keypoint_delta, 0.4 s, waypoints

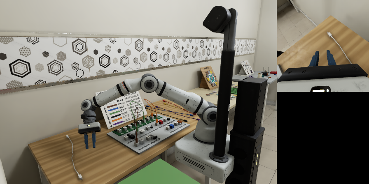R -271 501 831, 12 80 -59, -99 8 -10, 26. Base. Camera 1415, -1 25 97, 100 3 0

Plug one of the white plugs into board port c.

R448549432524481491528474471
